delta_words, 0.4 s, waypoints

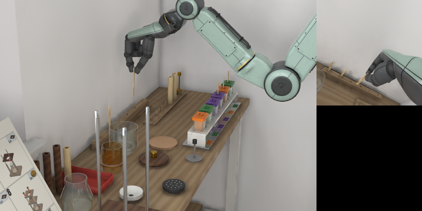R -65 468 1563, -19 98 5, -89 -19 42, 0, tips 19 50 148, 22 65 150, 8 54 76, -14 52 68. Base. Camera 681, 0 35 94, 100 -1 0

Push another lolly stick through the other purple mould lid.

R right 61 up 10 away 9 tipnear 1 cw 2 tipright 1t502512496i502488496m500500500r500499501 B500500500
